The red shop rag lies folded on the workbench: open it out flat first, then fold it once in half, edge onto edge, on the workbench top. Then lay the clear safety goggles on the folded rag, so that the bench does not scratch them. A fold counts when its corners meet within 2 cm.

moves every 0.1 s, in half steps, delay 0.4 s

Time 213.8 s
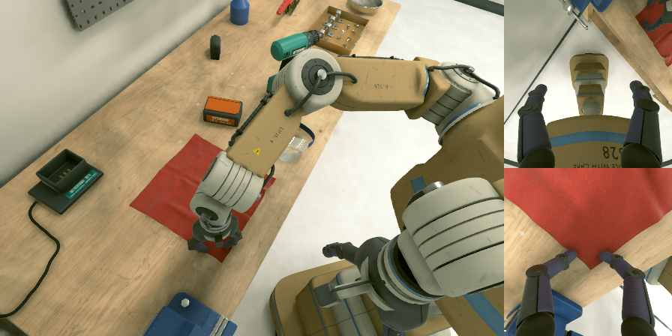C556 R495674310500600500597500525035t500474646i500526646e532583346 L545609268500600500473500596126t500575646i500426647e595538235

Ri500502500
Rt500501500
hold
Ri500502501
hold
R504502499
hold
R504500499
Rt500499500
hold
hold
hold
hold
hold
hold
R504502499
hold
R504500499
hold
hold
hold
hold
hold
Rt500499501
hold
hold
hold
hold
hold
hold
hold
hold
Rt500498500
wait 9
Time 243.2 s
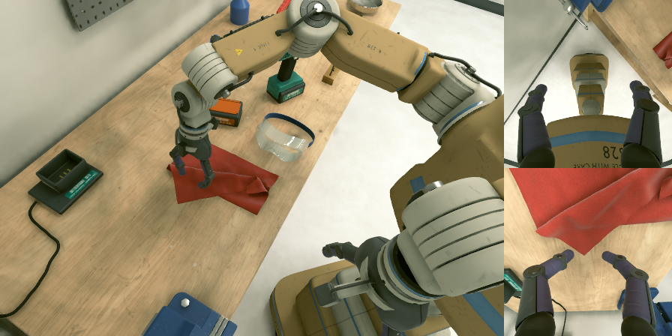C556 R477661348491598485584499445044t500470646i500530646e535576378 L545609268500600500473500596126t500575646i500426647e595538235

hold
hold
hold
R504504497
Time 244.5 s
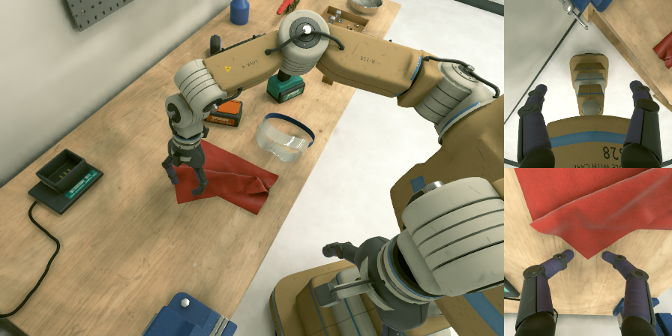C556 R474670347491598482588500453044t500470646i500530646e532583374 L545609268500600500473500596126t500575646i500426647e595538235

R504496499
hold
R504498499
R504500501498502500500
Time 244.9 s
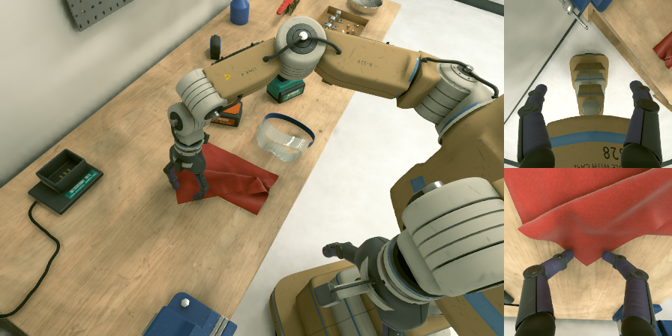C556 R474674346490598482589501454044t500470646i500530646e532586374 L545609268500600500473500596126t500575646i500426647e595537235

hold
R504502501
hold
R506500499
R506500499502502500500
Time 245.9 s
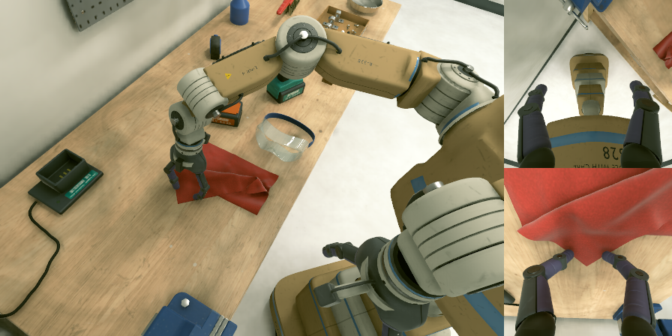C556 R474674346490598481588500453044t500470646i500530646e532587375 L545609268500600500473500596126t500575646i500426647e595538235

R504498497500504500500t500509498i500488497
R504498499500504500500t500505500i500494500
R504500499500504500500t500504499i500495499
R504500499500504500500t500502500i500499501
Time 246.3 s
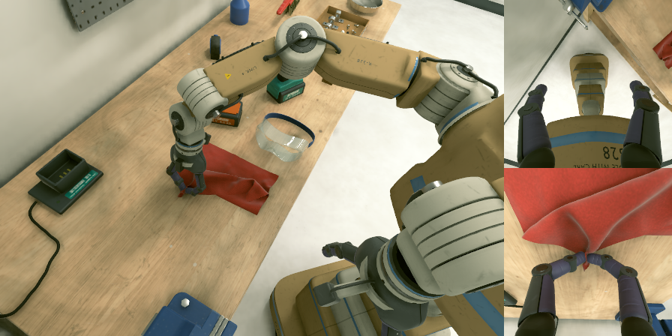C556 R474675347490598482587500451000t500490640i500505638e532587376 L545609268500600500473500596126t500575646i500426647e595538235

R506502499500504500500t500494503i500510505
R506502499500504500500t500493504i500511506
Rt500494504i500508504
R504502499502504500500t500506498i500488495
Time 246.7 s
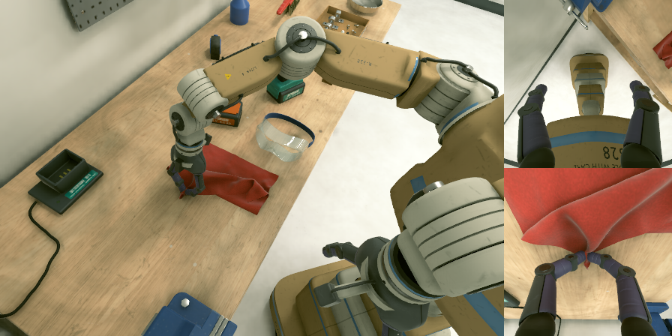C556 R474675346489598482585500448000t500490643i500506642e532587376 L545609268500600500473500596126t500575646i500426647e595537235

R504502499t500518491i500471484
R504502499500504498500t500528483i500459470
R506498497i500463473
R506498497500502500500t500524486i500465475
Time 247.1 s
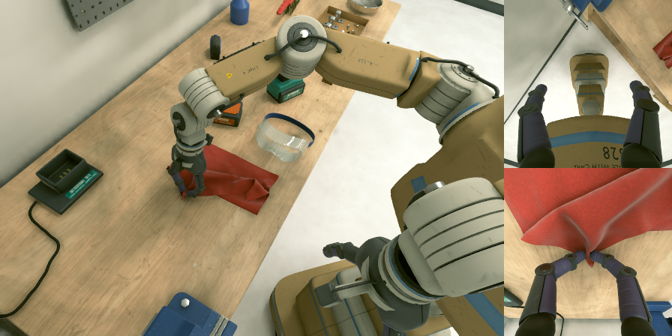C556 R474675346488598482584500446007t500488645i500511646e532587376 L545609268500600500473500596126t500575646i500426647e595538235

Rt500523486i500466476
Rt500520489i500470481
Rt500522488i500468479
Rt500521488
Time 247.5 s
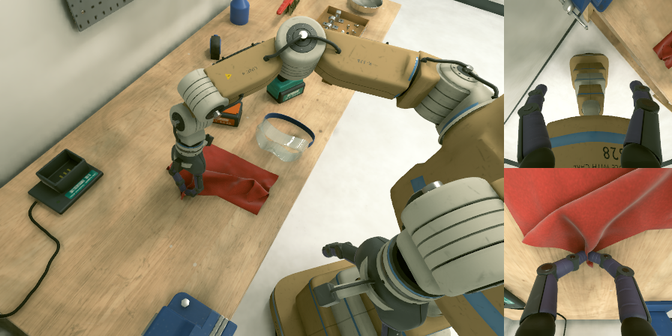C556 R474675346489598483582500443000t500492643i500506644e532587376 L545609268500600500473500596126t500575646i500426647e595538235

hold
Ri500469480
hold
Rt500520489
hold
hold
hold
hold
Ri500470481
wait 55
R504492501504500499500
R505486503506500499500t500516492i500475486
R505476507512500498500t500512495i500480490
R506466511516500498500t500506497i500488495
R506462517518500498500t500503499i500494498
R505462522518500498500t500502500i500495499
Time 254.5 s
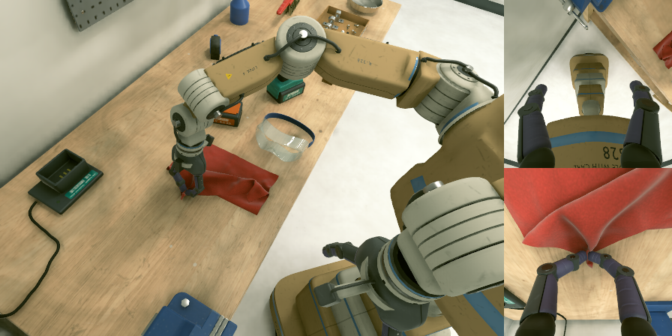C556 R474675347488598484582500443000t500491643i500507644e532587376 L545609268500600500473500596126t500575646i500426647e595538235

R504468532514498496500i500496499
R505472538508496497500t500504499i500494498
R506478544504496497500t500503499i500495498
R504484546504496497500
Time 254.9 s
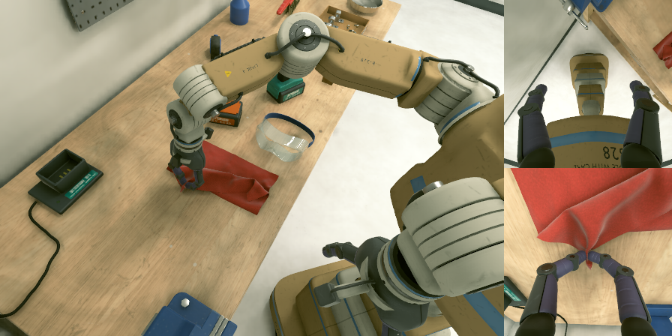C556 R474669349490599493582504443000t500490644i500507644e532583372 L545609268500600500473500596126t500575646i500426647e595537235

R504494546502494500500
R502502546502494502500
R502510546502494502500
R502514542503494504500i500496498
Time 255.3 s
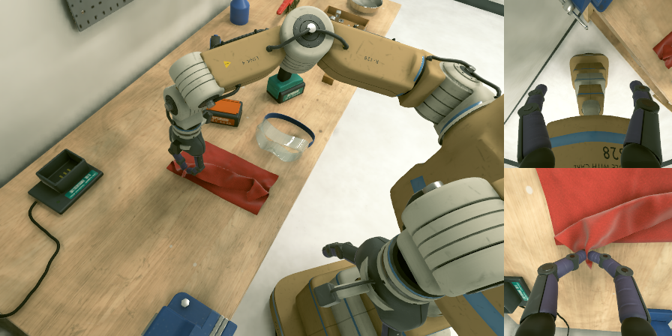C556 R475664358492600499584506446000t500490645i500507645e532579371 L545609268500600500473500596126t500575646i500426647e595538235

R503516536503494504500
R504518530503494504500e500524518
R503520524503496504500e498528516
R502518518501496504500e500520514
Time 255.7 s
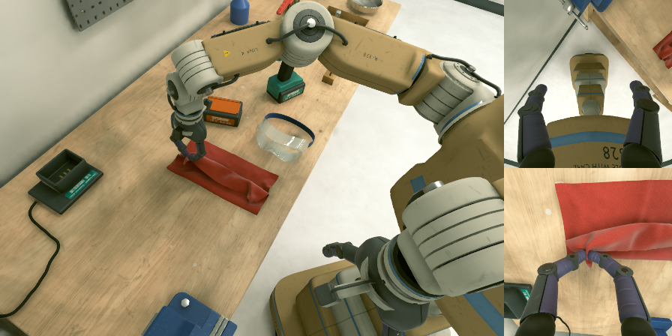C556 R474664368492600500586507449000t500490645i500507645e533580375 L545609268500600500473500596126t500575646i500426647e595537235

R504512514501498504500e502512512
R505506507e501510504
R505502503500498502500
hold
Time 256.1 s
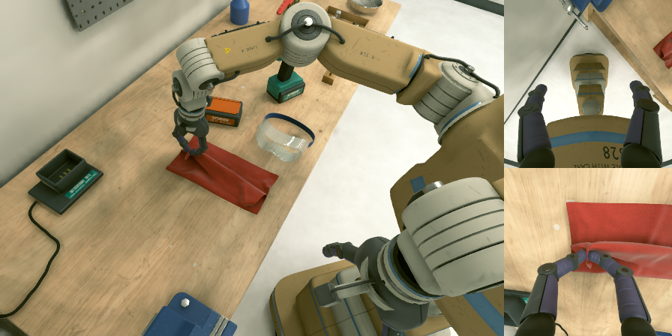C556 R474669375490599501588510453000t500490645i500507645e534583381 L545609268500600500473500596126t500575646i500426647e595538235

R504496499500500500500
hold
hold
hold
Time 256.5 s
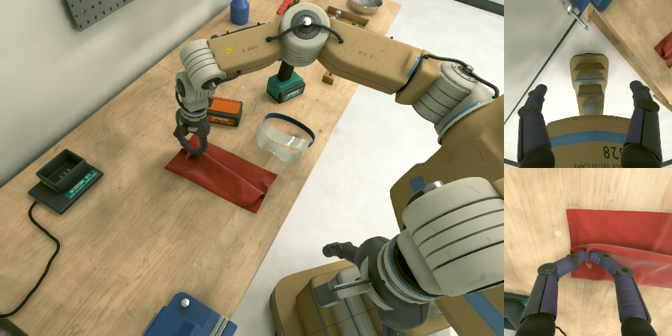C556 R474671377488599502588512454000t500490645i500507645e535585383 L545609268500600500473500596126t500575646i500426647e595538235

hold
R506496497
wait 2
R506496499
hold
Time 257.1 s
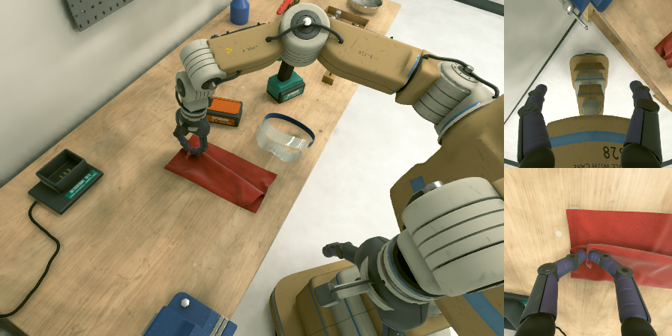C556 R474671377488599501588511454000t500490645i500507645e534585383 L545609268500600500473500596126t500575646i500426647e595538235

hold
hold
Rt500502499i500497499
Rt500497500i500503500
Rt500493501i500509501
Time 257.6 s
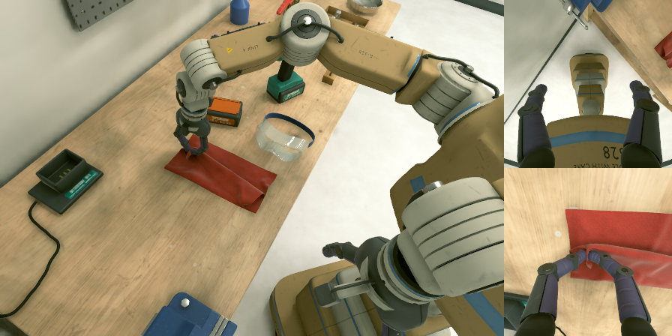C556 R474671377488599501588511454000t500490645i500507645e535585383 L545609268500600500473500596126t500575646i500426647e595538235

Rt500492501i500511501
hold
hold
hold
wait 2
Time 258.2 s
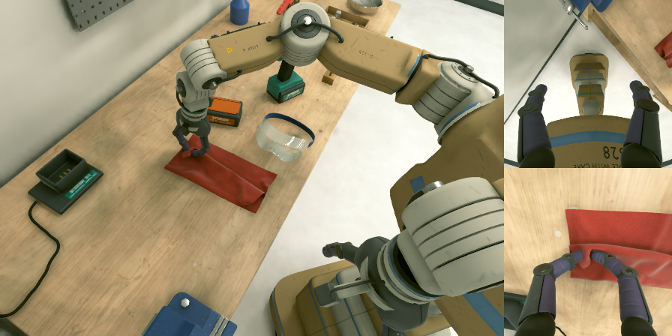C556 R474671377488599501588511454016t500483646i500515646e535585383 L545609268500600500473500596126t500575646i500426647e595538235

R504494497
R504490497
R504482499
R506472499
R504460497500502500500
R503456495500508500500t500503499i500496499
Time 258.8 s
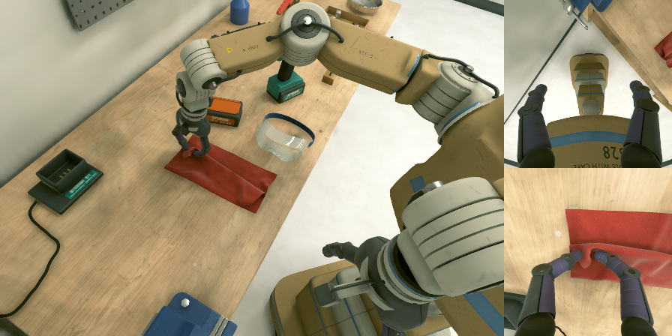C556 R474671377488599501588511454020t500482646i500518646e535585383 L545609268500600500473500596126t500575646i500426647e595538235

R501462492498516502500t500513495i500481493
R500478488498524502500t500503499i500496499
R500490486497530505500t500513495i500482492
R500496484497534505500t500495503i500506504
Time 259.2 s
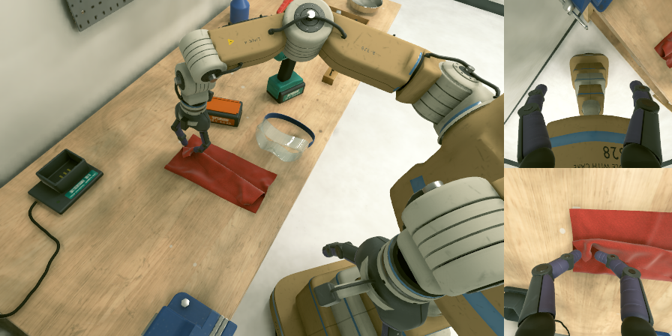C556 R474665377488599501588511453020t500482646i500518646e535582384 L545609268500600500473500596126t500575646i500426647e595538235

R498496484495536505500t500505498i500492497
R498498482495536505500t500494503i500508504
R498498482497536505500
R498498482497536505500i500508503
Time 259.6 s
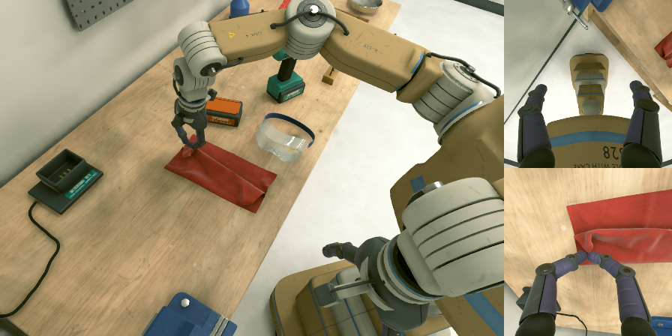C556 R473662375486599502577512437000t500492643i500505642e535580383 L545609268500600500473500596126t500575646i500426647e595538235

R498496482495536505500
R500498484495536505500
R500498484497534505500
R498498482497534505500
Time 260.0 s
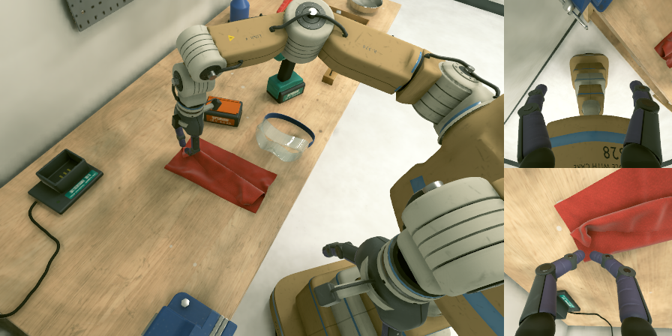C556 R471662371483599503557512419009t500486646i500511646e535581382 L545609268500600500473500596126t500575646i500426647e595538235

R498498484497536505500e496500482
R498498482495536505500e496496482
R498496484495534505500
R498496484497536505500
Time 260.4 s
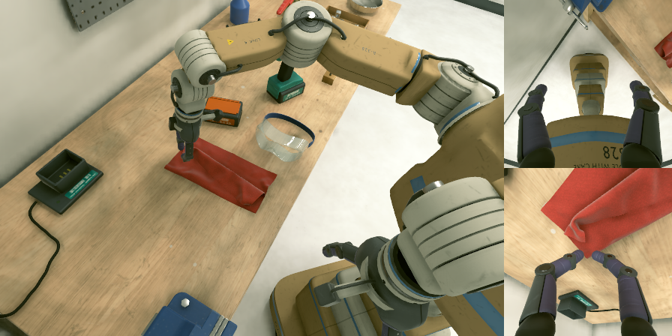C556 R470662368481598505534511407012t500485646i500514646e534583380 L545609268500600500473500596126t500575646i500426647e595538235

R498498484497536505500
R498498482497536505500
R500498482495536505500e494504473
R498496482495536507500e495504476
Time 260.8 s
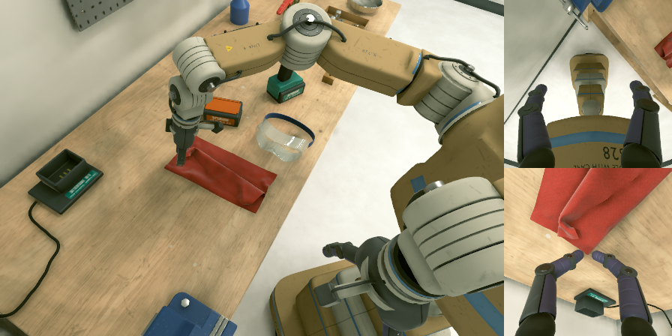C556 R469662365479598506508508401012t500485646i500514646e533582378 L545609268500600500473500596126t500575646i500426647e595537235

R498496484497534506500e494508473
R498498486497534505500e494510469
R500500484496532503500e493506467
R500498486496526503500e496502468
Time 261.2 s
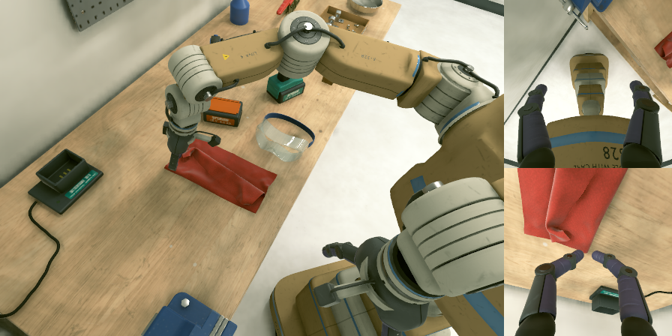C556 R467662361478597509481505402012t500485646i500514646e532583373 L545609268500600500473500596126t500575646i500426647e595537235

R501496490498520502500
R503496495498512502500
hold
hold
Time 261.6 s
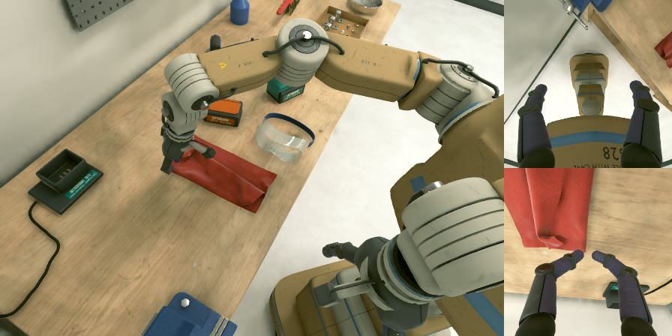C556 R466663358478597512458501409012t500485646i500514646e531584368 L545609268500600500473500596126t500575646i500426647e595537235

hold
hold
R504504501502498500500
R505512503502496498500
